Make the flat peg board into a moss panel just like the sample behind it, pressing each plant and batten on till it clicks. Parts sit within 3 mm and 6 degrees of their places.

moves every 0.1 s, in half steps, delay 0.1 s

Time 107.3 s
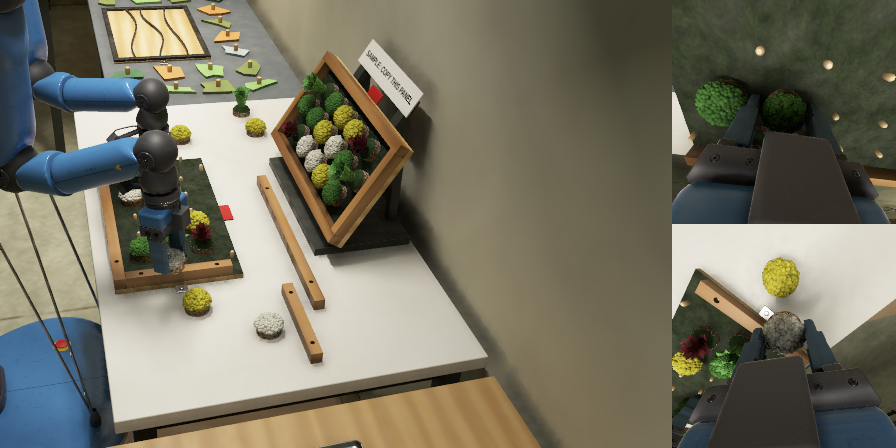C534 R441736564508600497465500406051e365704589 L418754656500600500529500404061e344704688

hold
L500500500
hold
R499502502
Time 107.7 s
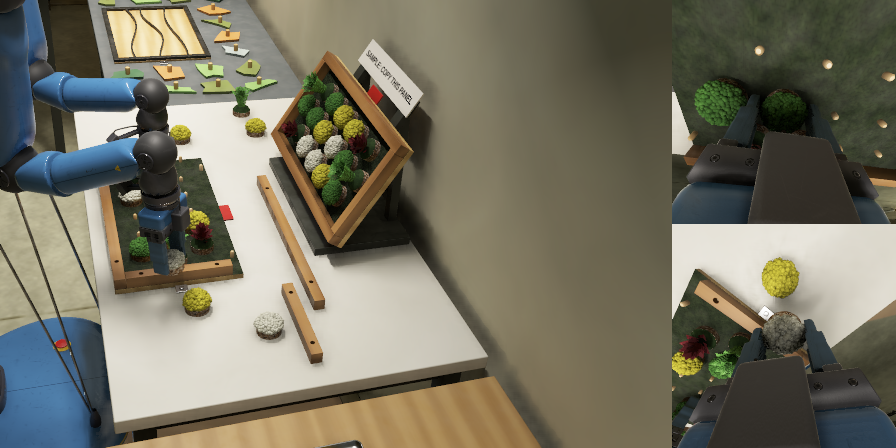C534 R441736564508600497465500406051e365704589 L418754656500600500529500404061e344704688

hold
hold
hold
R494476517497496492500 L499470502
R486456536495488485500 L495440509
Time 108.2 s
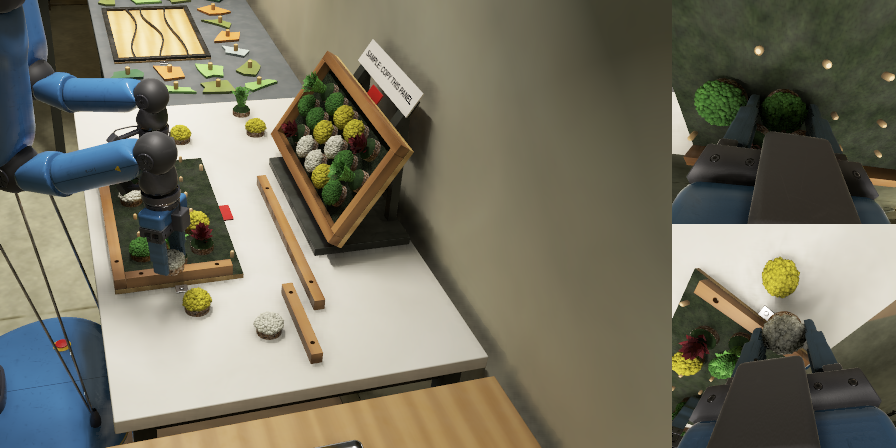C534 R441736565508600497465500406051e363704590 L418753656499600500529501404061e344704688

R474462563497480490500 L481432533498500495500
R462480584500476496500 L464440561495500490511
R453492595500472500500 L452454576497500490500
R449498600504470501500 L446470580500500494500
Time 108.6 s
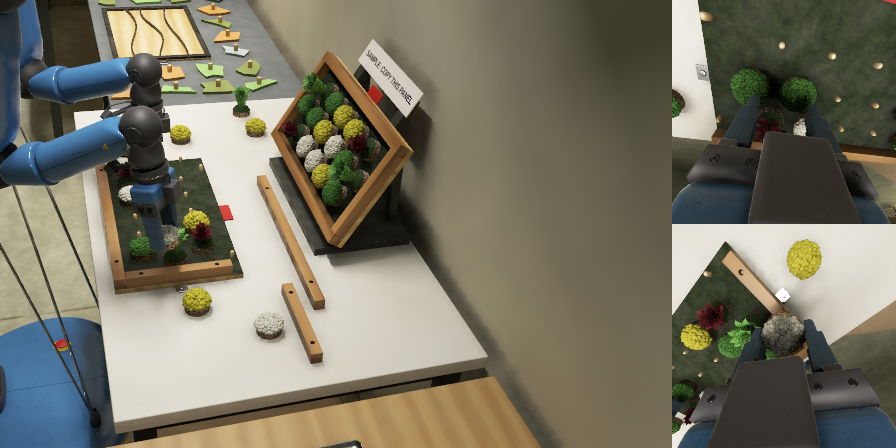C534 R434729580515599496480500402051e350702589 L413739665505600498529497404061e335704692

R451500599506470502500 L446486584
R455502596505470504500 L448496585504498500500
R455506596505470504500 L446502586506498502500
R455510596505472504500 L441506589505500504500
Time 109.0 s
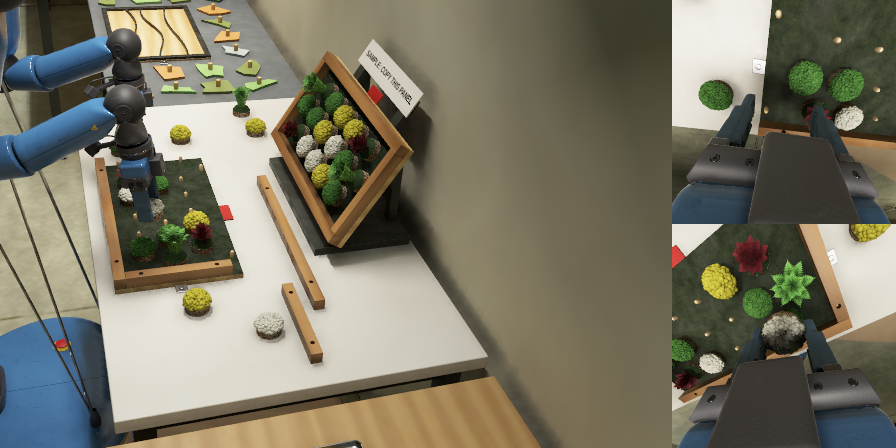C534 R423729601514599501503501400051e343700579 L401736684507600499530497405072e319702692

R454522594503472508500 L439516586503500508500
R455534590500472511500 L444526575501500509500
R463548580498476512500 L460536553501500509500
R471556564494482515500 L478538530
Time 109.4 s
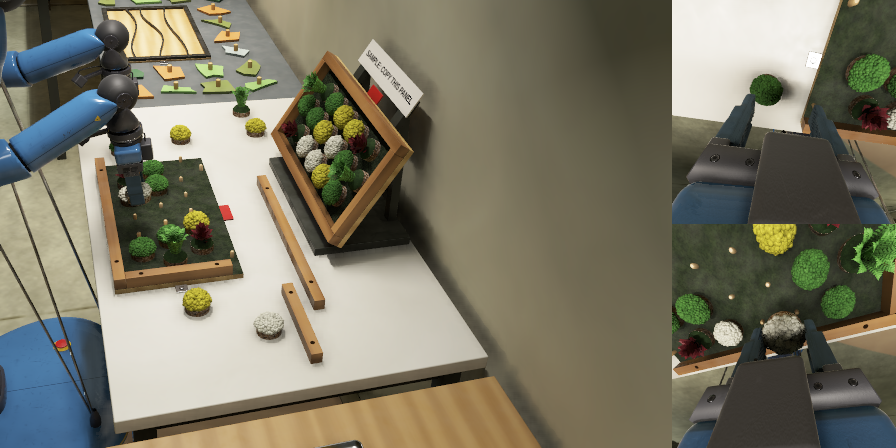C534 R413734621508600504523502403051e350700571 L389740700502600499530499405072e311700684

R483552539495490513500 L491526514
R492542516497496507500 L499508504501500503500
R497534503499498504500
R499526497 L498500499
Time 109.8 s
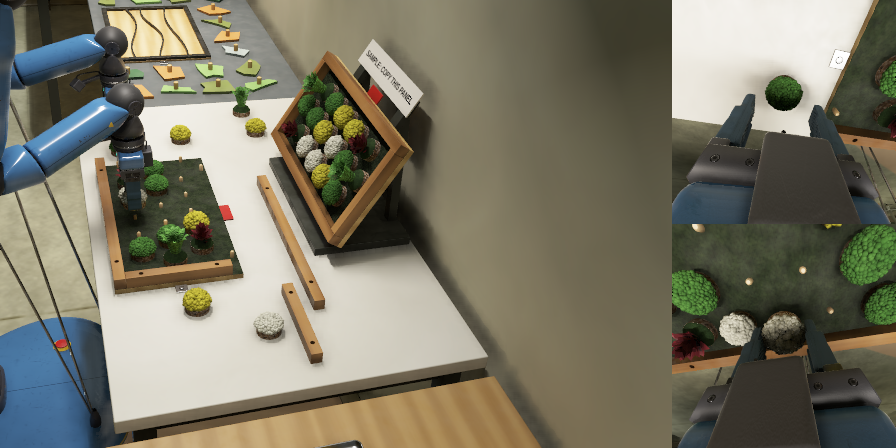C534 R410745628500600500530500405051e354701572 L387744703499600500530500405072e311700684

R499518497
R500512500
R500508500
R500506500
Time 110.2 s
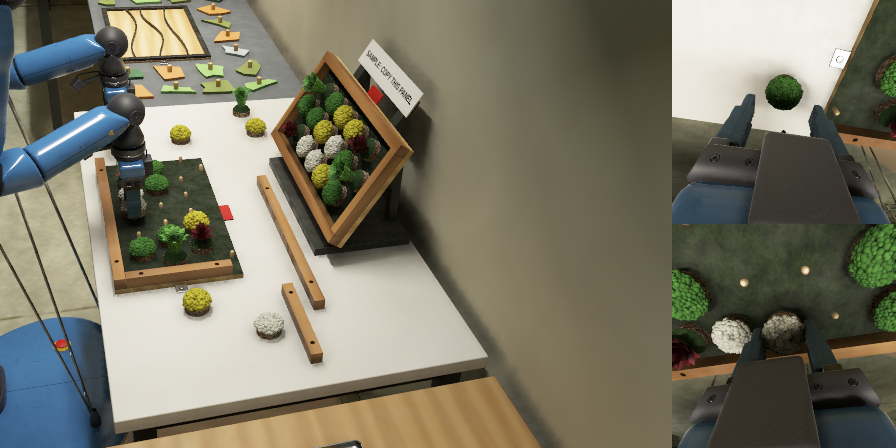C534 R410749628500600500530500405051e353701572 L387744703499600500530500405072e310700684

R500506500
R500506500
R500506500
R500506500
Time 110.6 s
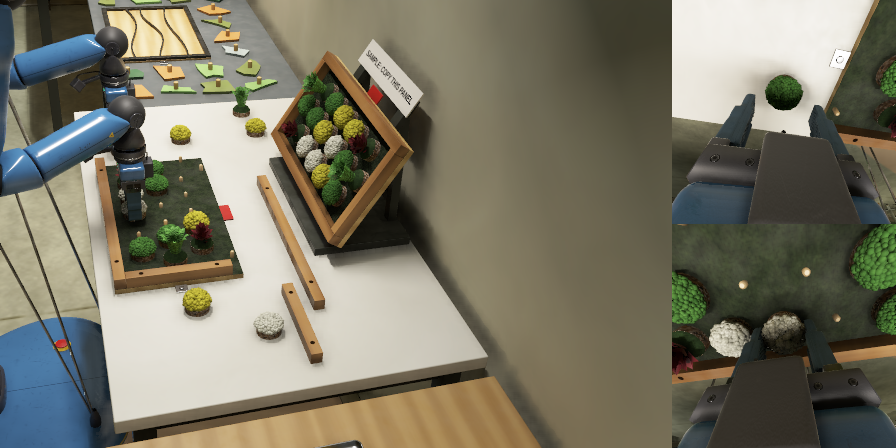C534 R410750628500600500530500405051e353701572 L387744703499600500530500405072e310700684

hold
hold
hold
R497504501 L499524502
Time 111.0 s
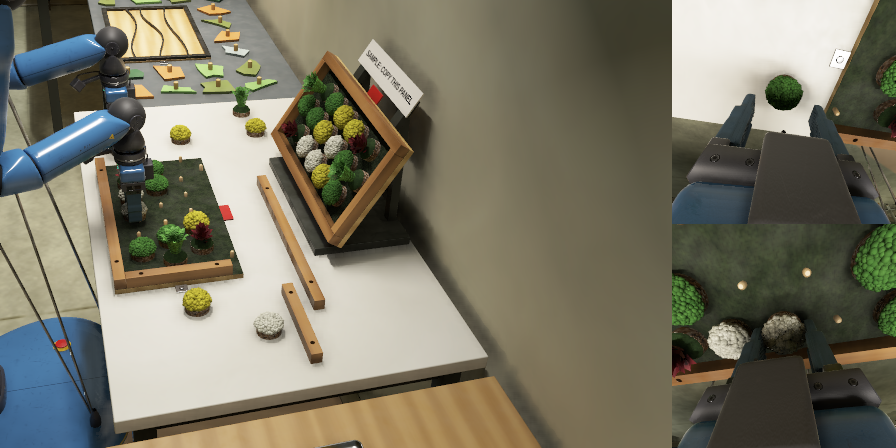C534 R410751628500600500530500405051e353701572 L387744703499600500530500405072e310700684

R497508501 L499546502
R497512501 L500548500
R497512501 L502538501501500498489
R497510501 L501526503
